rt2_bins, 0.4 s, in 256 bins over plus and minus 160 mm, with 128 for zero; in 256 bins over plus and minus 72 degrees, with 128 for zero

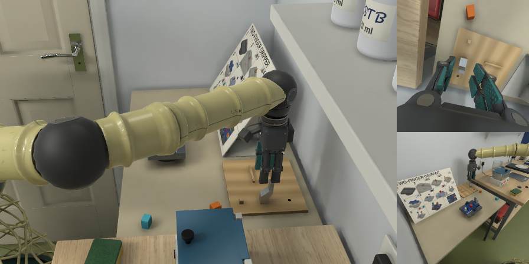R 895 -276 70, -1 0 -100, 10 100 0, 42. Camera 578 -1077 774, 14 81 -57, 98 -18 0

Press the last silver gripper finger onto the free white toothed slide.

0 129 128 123 128 128 129 160
